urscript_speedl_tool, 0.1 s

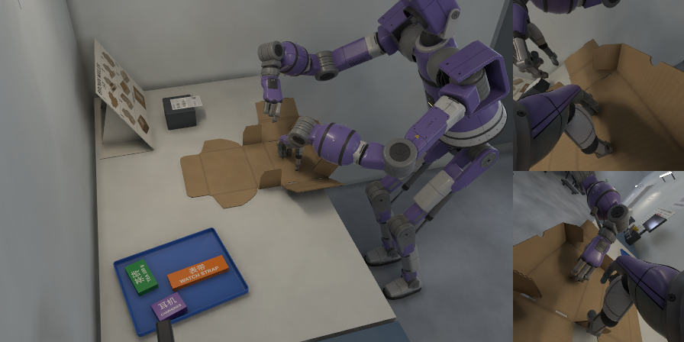R 50 940 1421, -14 99 -7, 16 -5 -99, 37, tips 16 11 116, 15 81 114, 6 43 75, -10 40 66. L 122 1045 1310, -1 100 -1, 32 0 -95, 63, tips 15 -8 124, 21 -85 125, 4 -87 125, -12 -86 122. Base. Camera 1063, 0 64 77, 100 0 0

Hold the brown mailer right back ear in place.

speedl(in_tool([-0.169, -0.050, 0.101, 0.08, -0.09, -0.16]), a=5) # right
rq_move(172) # right
set_thumb([-0.008, -0.016, 0.005]) # right
set_index([0.000, -0.013, -0.031]) # right
set_middle([0.000, 0.000, 0.000]) # right
set_ring([0.000, 0.000, 0.000]) # right
speedl(in_tool([0.000, 0.000, 0.000, 0.00, 0.00, 0.00]), a=5) # left
rq_move(89) # left
set_thumb([0.000, 0.000, 0.000]) # left
set_index([0.000, 0.000, 0.000]) # left
set_middle([0.000, 0.000, 0.000]) # left
set_ring([0.000, 0.000, 0.000]) # left
set_base([0.000, 0.000, 0.00])
